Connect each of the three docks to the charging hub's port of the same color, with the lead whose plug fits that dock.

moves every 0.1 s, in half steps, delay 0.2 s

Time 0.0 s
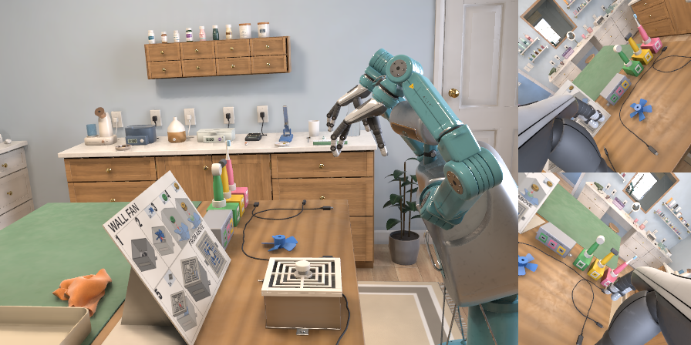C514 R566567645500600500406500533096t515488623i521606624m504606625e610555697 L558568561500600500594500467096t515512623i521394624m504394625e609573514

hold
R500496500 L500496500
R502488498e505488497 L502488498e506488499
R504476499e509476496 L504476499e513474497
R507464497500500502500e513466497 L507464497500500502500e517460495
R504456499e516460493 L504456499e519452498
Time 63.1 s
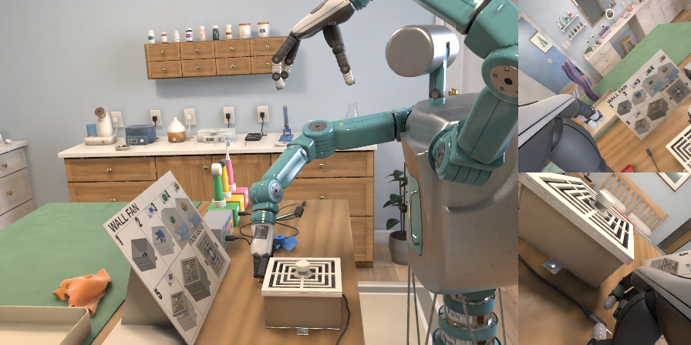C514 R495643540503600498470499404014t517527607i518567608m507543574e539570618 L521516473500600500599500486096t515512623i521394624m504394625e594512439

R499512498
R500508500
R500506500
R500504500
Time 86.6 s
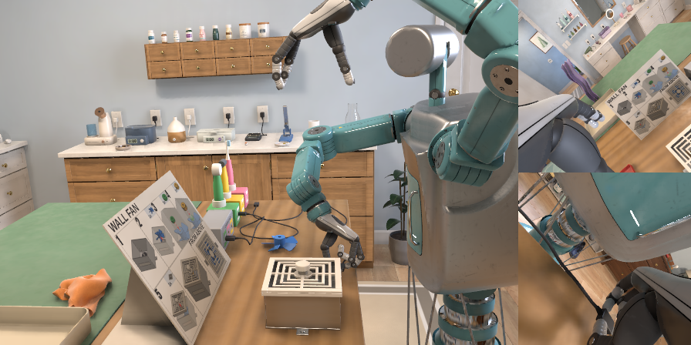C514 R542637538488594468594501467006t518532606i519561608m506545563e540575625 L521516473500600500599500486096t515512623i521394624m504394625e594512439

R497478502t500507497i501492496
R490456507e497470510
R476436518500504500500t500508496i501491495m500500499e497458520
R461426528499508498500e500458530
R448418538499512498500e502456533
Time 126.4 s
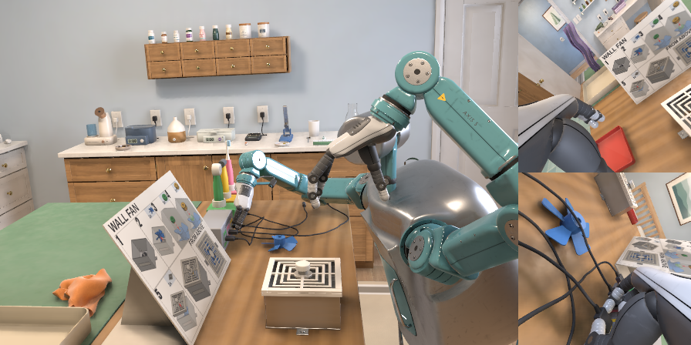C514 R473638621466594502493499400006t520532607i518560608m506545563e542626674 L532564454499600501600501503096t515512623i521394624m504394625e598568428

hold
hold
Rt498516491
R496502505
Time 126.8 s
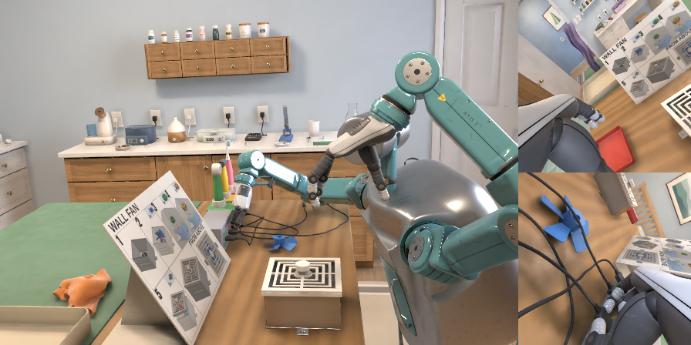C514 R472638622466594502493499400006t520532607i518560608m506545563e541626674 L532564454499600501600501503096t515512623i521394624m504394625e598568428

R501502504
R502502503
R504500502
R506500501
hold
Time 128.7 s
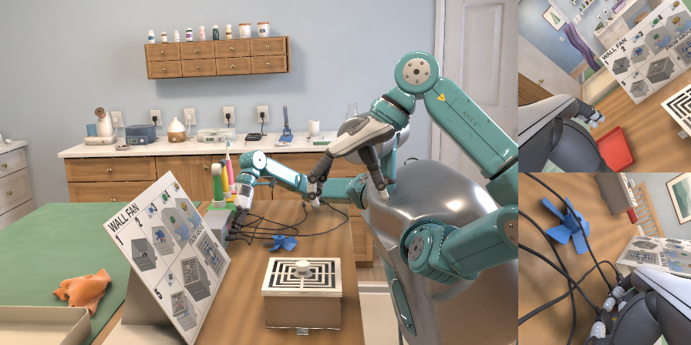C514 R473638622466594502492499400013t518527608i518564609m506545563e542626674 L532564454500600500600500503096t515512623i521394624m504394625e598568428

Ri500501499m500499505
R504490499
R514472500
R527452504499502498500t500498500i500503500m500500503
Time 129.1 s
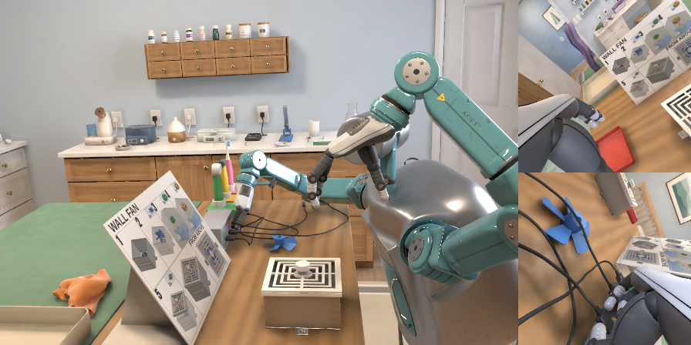C514 R474637622466594502492499400013t517527607i517566608m506544569e542626674 L532564454500600500600500503096t515512623i521394624m504394625e598568428

R539436507499508498500m500500504
R547428512499518496500m500500504
R550426520499532491500
R551424528498544487500m500500502
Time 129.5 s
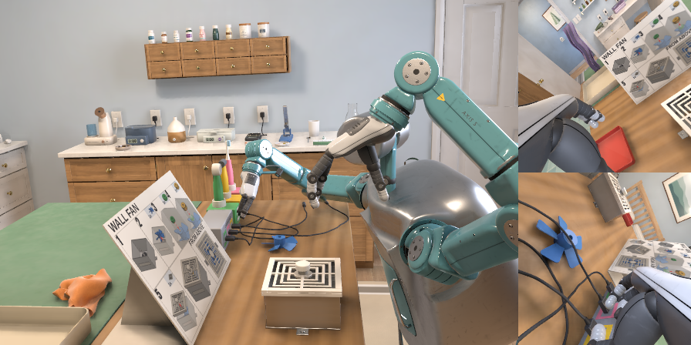C514 R481625623468595504486499401016t517525607i517569608m506544572e544621676 L532564454500600500600500503096t515512623i521394624m504394625e598568428

R557420538497552485500
R561420541495554486500
R559426537494552487500
R553436532493542490500
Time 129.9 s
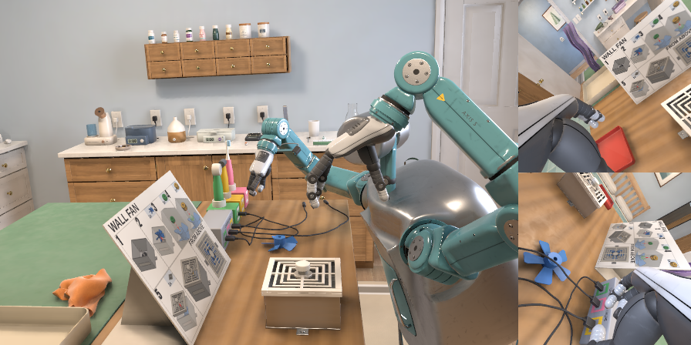C514 R493609630479597511453500412016t517525607i517569608m506544574e549612680 L532564454500600500600500503096t515512623i521394624m504394625e598568428

R542446527496532493500
R533458524497520495500e512472504
R525468519499510496500e512476504
R516480513e509486503
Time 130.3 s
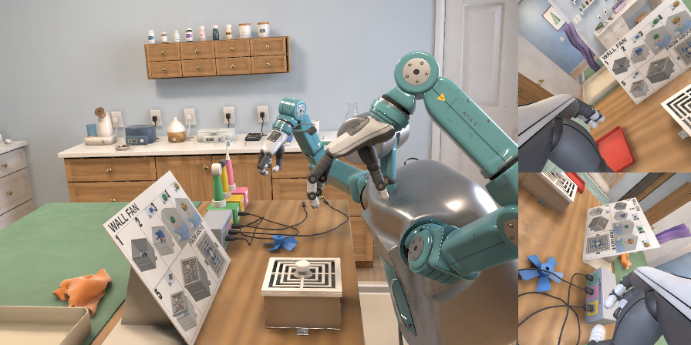C514 R503597636487598511433500426016t517525607i517569608m506544574e552606681 L532564454500600500600500503096t515512623i521394624m504394625e598568428

R506490506500502500500
hold
R500500500
hold
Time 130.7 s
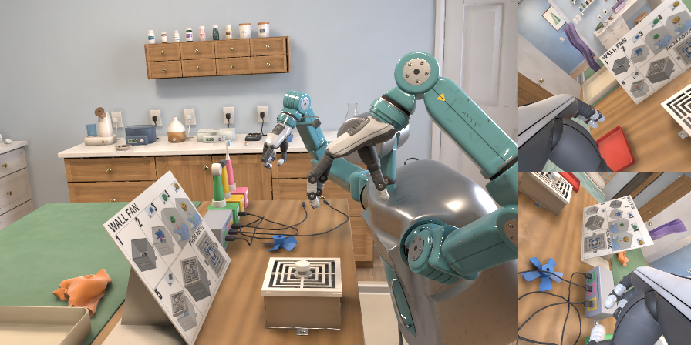C514 R505595638488599512431500427016t517525607i517569608m506544574e553604681 L532564454500600500600500503096t515512623i521394624m504394625e598568428

hold
R502494499e499498498 L503492501e504492502
R503482498e495488496 L504480499e509480503
R504468499e497476495 L506468501e514464503
R504456499499500503500e497466492 L504458499499500503500e517452503
R503448501e495458489 L504448499e517444508
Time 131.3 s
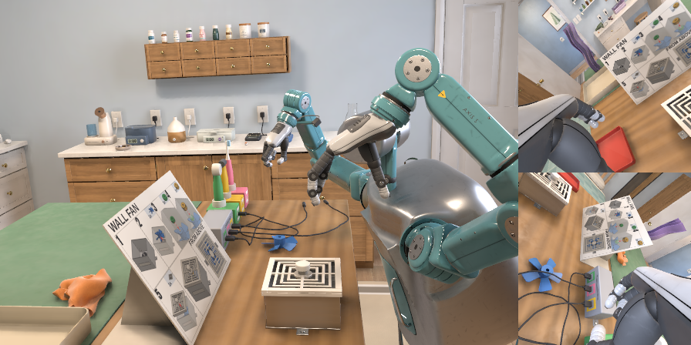C514 R506592638488599512432500427016t517525607i517569608m506544574e552602680 L533561454499600500600501503096t515512623i521394624m504394625e600564429

R502446499e491456487 L503446501e514442510
R500452500e495456489 L500452500e513444508
R500456500e503458493 L500456500e513448505
R500456500e506458494 L500456500e512450504
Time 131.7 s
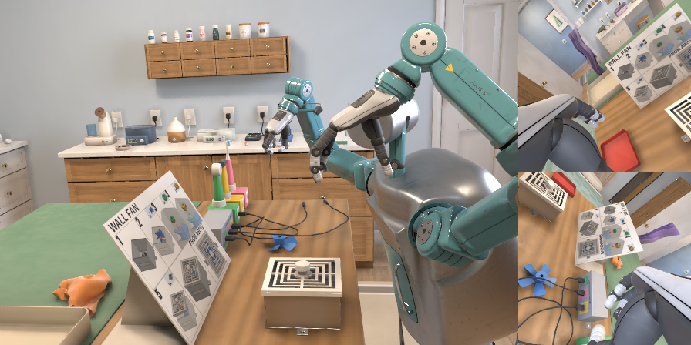C514 R506581638487598511432499427016t517525607i517569608m506544574e551593678 L534551454499600500600501503096t515512623i521394624m504394625e603553431

R500456500e504456492 L500456500e512448504
R500456500e506456494 L500456500e512448504
R500456500e506456494 L500456500e511448505
R498460501e507460496 L499460498e509452503
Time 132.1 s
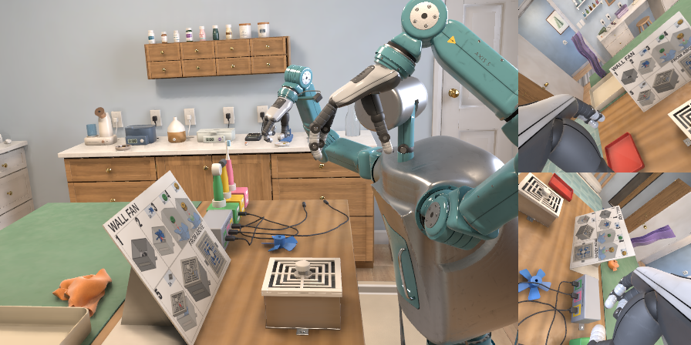C514 R506572638487598511432499427016t517525607i517569608m506544574e552584677 L534541454499600500600501503096t515512623i521394624m504394625e606542432

R497464499e506460494 L497462499e509452503
R499460498e504458492 L497460499e509450503
R500456500500500500500e504456492 L498458501e508448504
R498458501e504456492 L498458501e508450504
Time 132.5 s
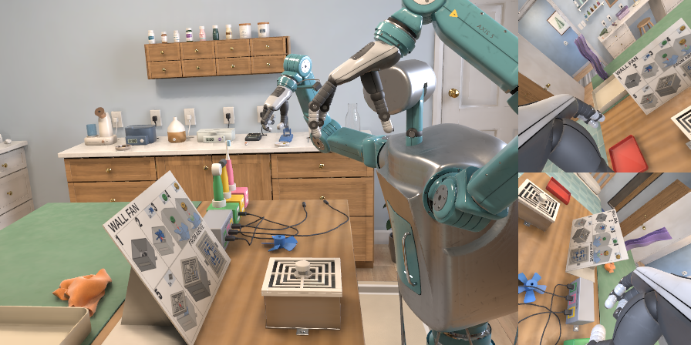C514 R506564638487598511432499427016t517525607i517569608m506544574e553575675 L533533454498600500600502503096t515512623i521394624m504394625e608531433

R497460499e504460492 L497460499500500500500e505450504
R497464499e504462492 L496464501e506452501
R497472499e509466496 L496472501502500499500e506456498
R496484501502500499500e506478498 L497484499e502472496
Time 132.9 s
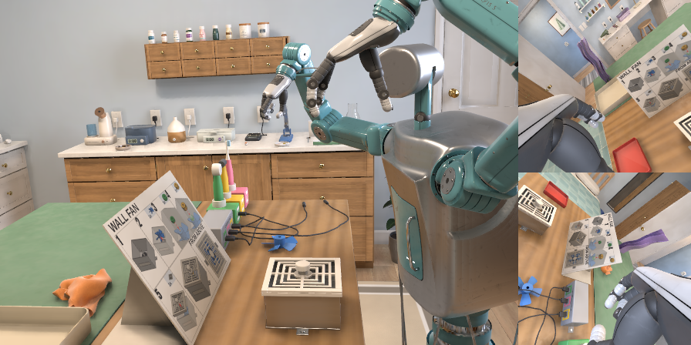C514 R506555638487599511432499427016t517525607i517569608m506544574e554567674 L533524454499600500600501503096t515512623i521394624m504394625e609521433

R497496499e501492497 L496494498
L497500499
hold
hold
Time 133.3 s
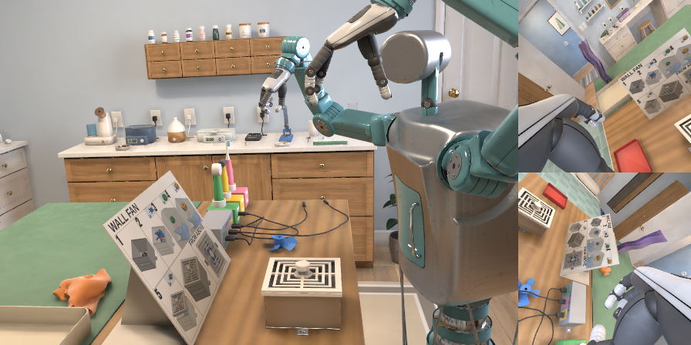C514 R505553638488599512432501427016t517525607i517569608m506544574e555565673 L532521454499600501600501503096t515512623i521394624m504394625e609518433

hold
hold
B500496498
B500488495
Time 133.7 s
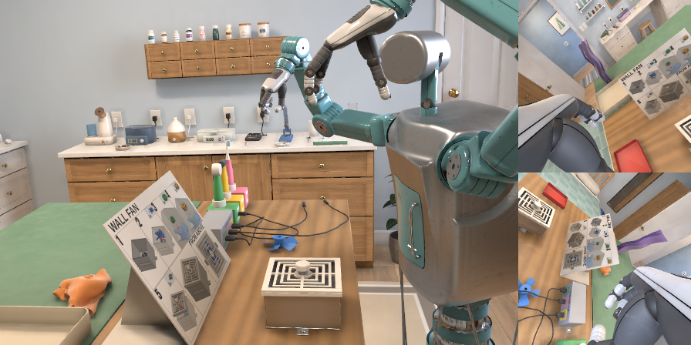C514 R505552638488599512432500427016t517525607i517569608m506544574e554564673 L532521454499600501600501503096t515512623i521394624m504394625e609518433

B499478491
B498469487
B498460483
B498452480
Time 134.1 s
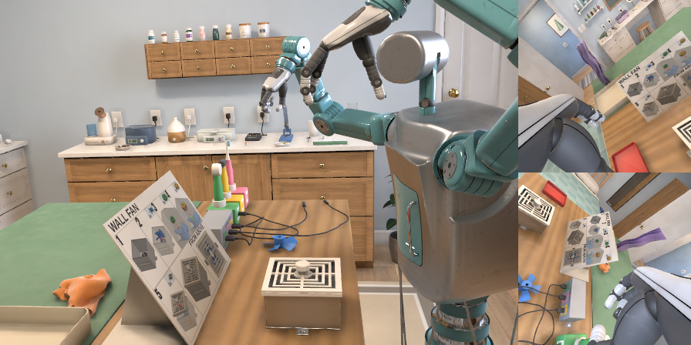C514 R507552646488598512430501428016t517525607i517569608m506544574e558564683 L530521462499600501600501501096t515512623i521394624m504394625e606518442

B498445477
B497440474
B496436473
B496433472
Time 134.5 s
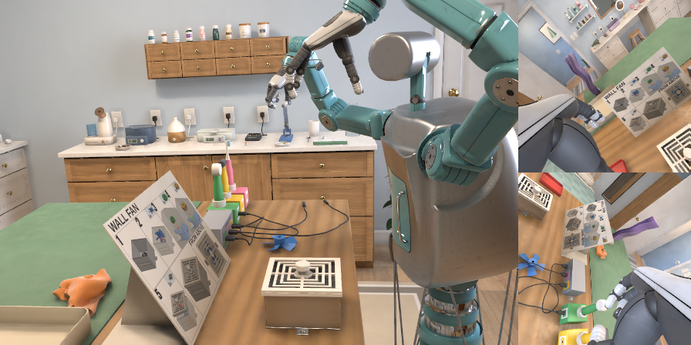C514 R514552675489598513426500433016t517525607i517569608m506544574e568564711 L525521490499600501600501495096t515512623i521394624m504394625e599518466

B496432471
B497432471
R500500500 B497434472
B497437473
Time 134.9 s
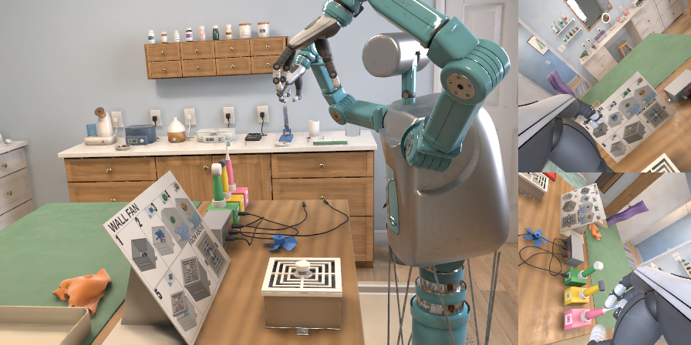C514 R526552714490599514420500440016t517525607i517569608m506544574e583564745 L522521529499600501599501486096t515512623i521394624m504394625e593517498

B496441474
B497446477
B498453480
B498461484
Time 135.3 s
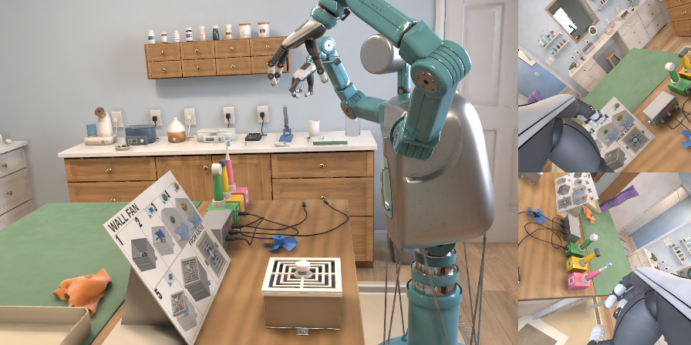C514 R540552748491599515416500446016t517525607i517569608m506544574e599564773 L521521564500600501598501478096t515512623i521394624m504394625e590517527

B499470487
R500498497500500500500 L501500496500500500500 B499480491
B500490495
L498502496
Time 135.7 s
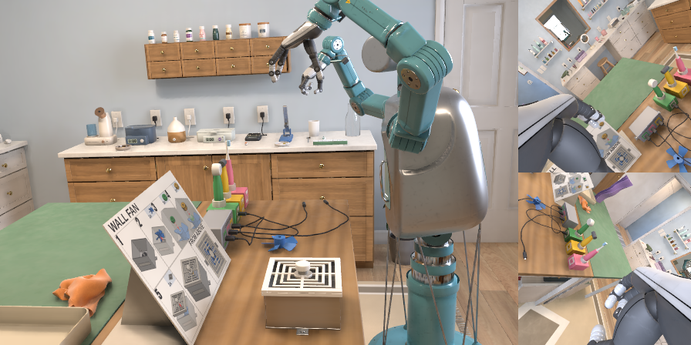C514 R550552768492599515413500450016t517525607i517569608m506544574e608564788 L522521585499600501596501473096t515512623i521394624m504394625e589517542

hold
hold
hold
hold
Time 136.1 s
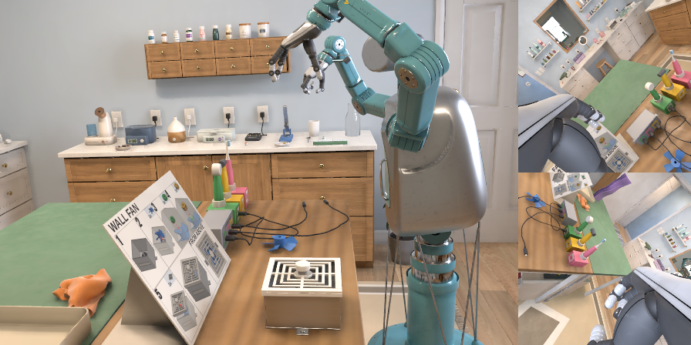C514 R551552769492599515413500451016t517525607i517569608m506544574e609564789 L522521586500600501596501473096t515512623i521394624m504394625e589517543

hold
hold
E508502
E529507
E560514
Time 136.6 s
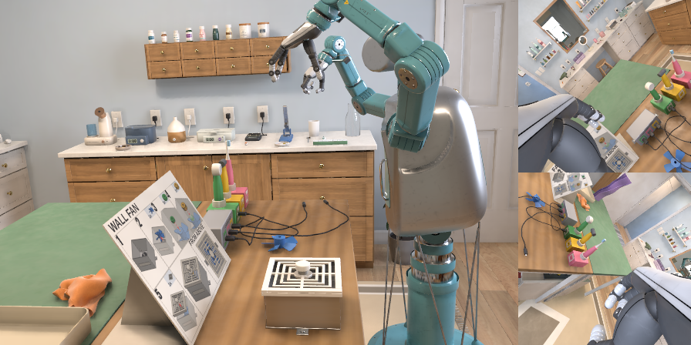C514 R551552770492599515413500451016t517525607i517569608m506544574e609564789 L522521586500600501596501473096t515512623i521394624m504394625e589517543

E594521
E621528
E639532
E643533
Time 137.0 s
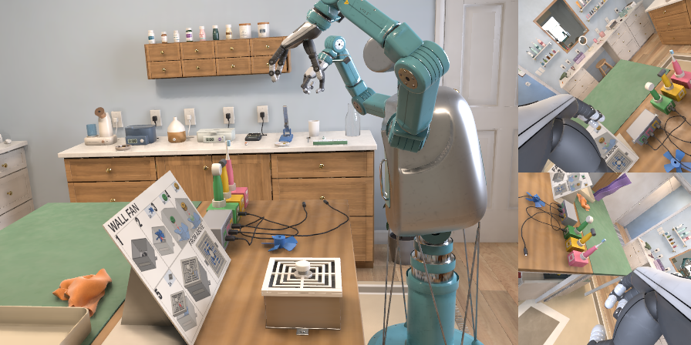C514 R551552770492599515413500451016t517525607i517569608m506544574e609564789 L522521587500600501596501473096t515512623i521394624m504394625e589517543

E635531
E614526
E583519
E548511
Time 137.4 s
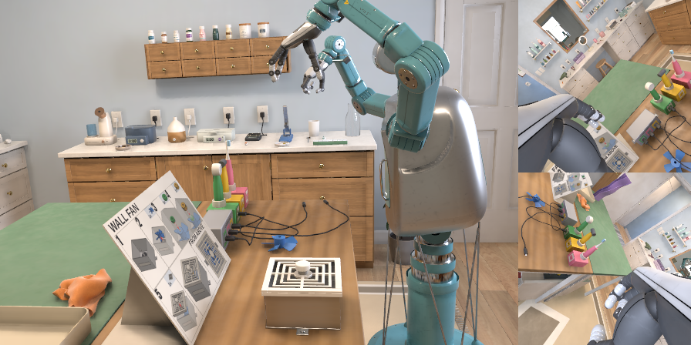C514 R551552770492599515413500451016t517525607i517569608m506544574e609564789 L522521587500600501596501473096t515512623i521394624m504394625e589517543

hold
hold
hold
hold
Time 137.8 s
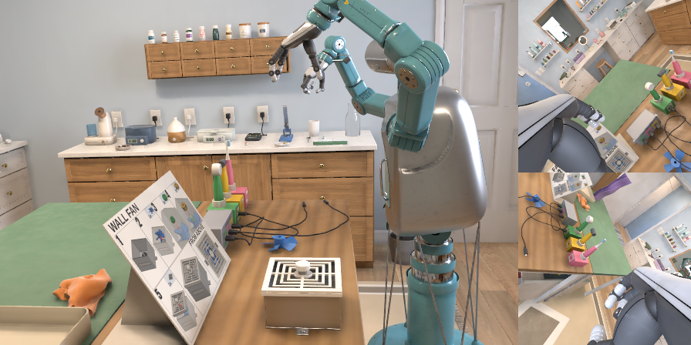C514 R551552770492599515413500451016t517525607i517569608m506544574e609564789 L522521587500600501596501473096t515512623i521394624m504394625e589517543

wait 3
Li499500500m500510500
Li497500500m500534493
Li495500500m501554471
Li495500500m502548457
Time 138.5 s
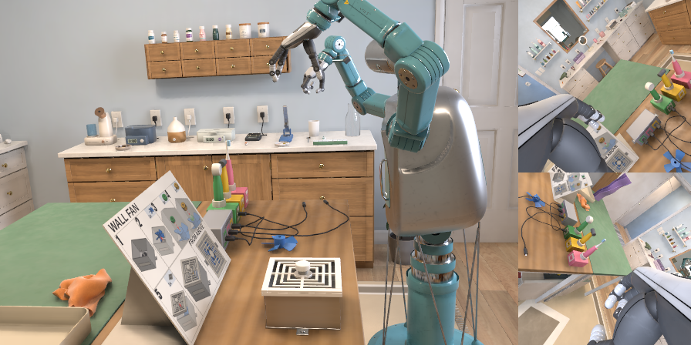C514 R551552770492599515413500451016t517525607i517569608m506544574e609564789 L522521587500600501596501473095t515512623i520394624m504409624e589517543

Lm503525462
hold
Lm500502493
Lm500501495
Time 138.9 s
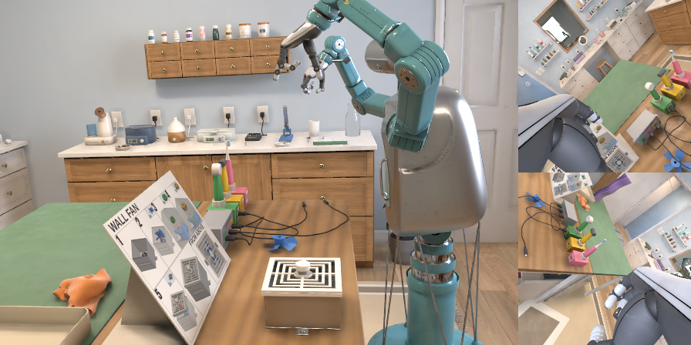C514 R551552770492599515413500451016t517525607i517569608m506544574e609564789 L522521587500600501596501473072t515512623i515395624m506456579e589517543

hold
hold
hold
hold
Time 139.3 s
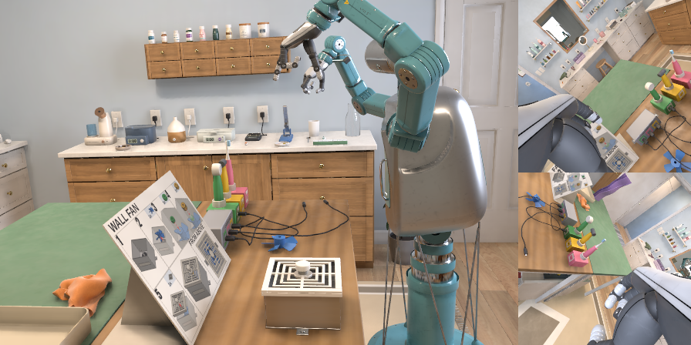C514 R551552770492599515413500451016t517525607i517569608m506544574e609564789 L522521587500600501596501473072t515512623i515395624m506457574e589517543

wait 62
L500504498502502498500
L503512495504504499500
L504520491509506498500e506520483
L506528491511510496500e510526480
L508534491515514495500e507534475
L511544496520518494500e505546468
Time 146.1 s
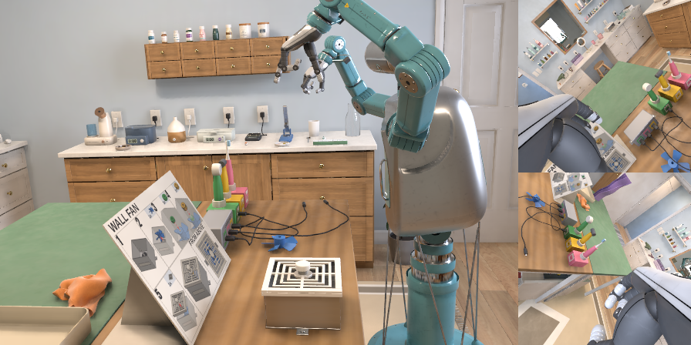C514 R551552770492599515413500451016t517525607i517569608m506544574e609564789 L523524585501600505595500470072t515512623i515395624m506457574e590521540

L512550502524522493500e501556465
L514554511526528493500e495564466
L515558524530534494500e486570469
L520558539532540494500e481576472
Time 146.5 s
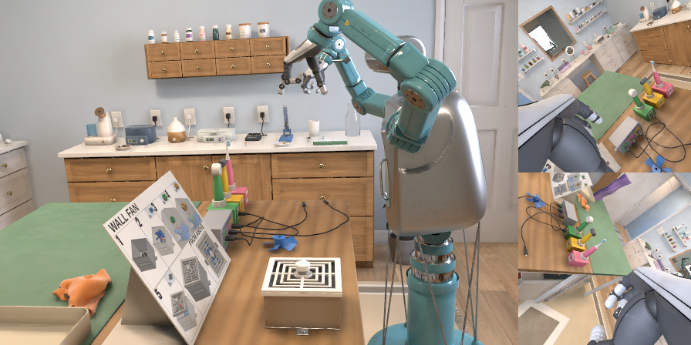C514 R551552770492599515413500451016t517525607i517569608m506544574e609564789 L525533586507598519590502457072t515512623i515395624m506457574e590533533

L525556556536546493500e472580476
L532552572538550494500e459584483
L538544583538556496500
L533540585536560503500e430582502
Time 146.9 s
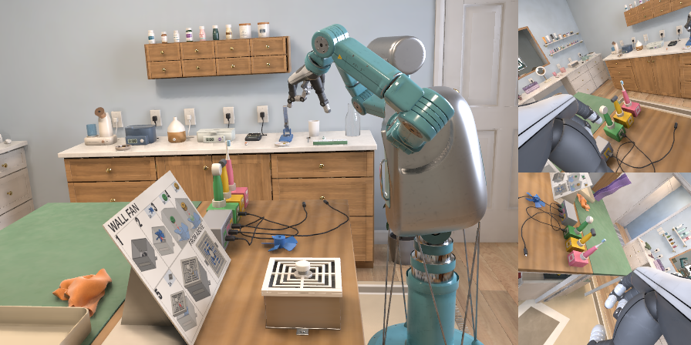C514 R551552770492599515413500451016t517525607i517569608m506544574e609564789 L530545596520590538574512434072t515512623i515395624m506457574e585549528

L516538581534564511500e419578518
L492540576532566523500e404570531
L472548576530564533500e398562546
L468550587529562539500e395548562
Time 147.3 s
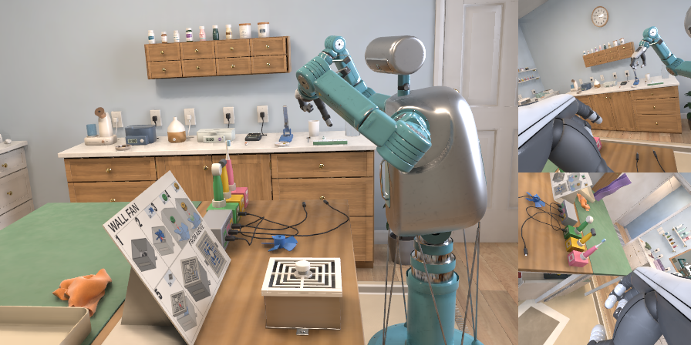C514 R551552770492599515413500451016t517525607i517569608m506544574e609564789 L536553613535581547538534414072t515512623i515395624m506457574e568565531

L473552601526562540500e397536574
L487552614526562544500e400520585
L499554620523562546500e407506595
L511554623519562545500e416492601
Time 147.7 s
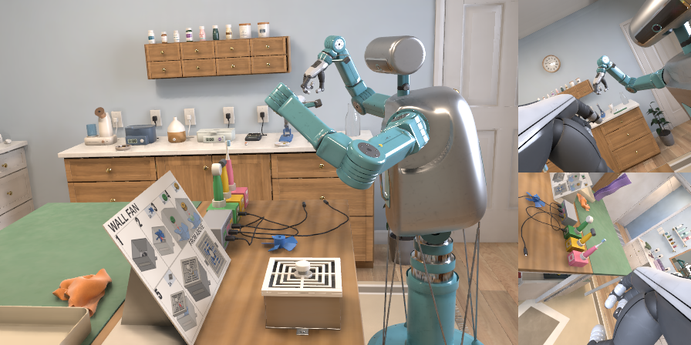C514 R551552770492599515413500451016t517525607i517569608m506544574e609564789 L531563632535581547486554417072t515512623i515395624m506457574e546573547

L522556621515560544500e425480607
L531556615513558544500e437470607
L537558606514558542500e449460608
L540558594512556541500e462454602
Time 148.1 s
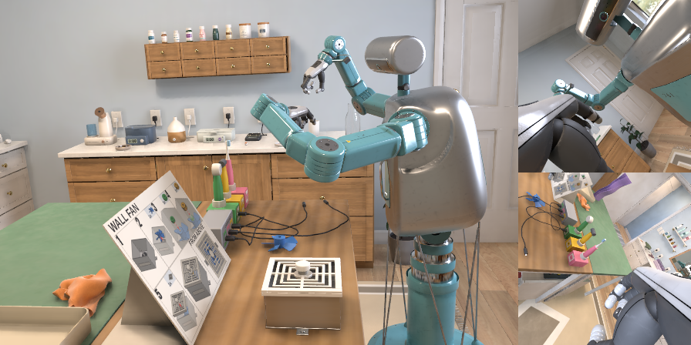C514 R551552770492599515413500451016t517525607i517569608m506544574e609564789 L534575657529585544437552442072t515512623i515395624m506457574e530570569

L539560580508552540500e474452597
L535560567506550538500e483454590
L530558553503546533500e492452586
L522552543502542531500e498456577
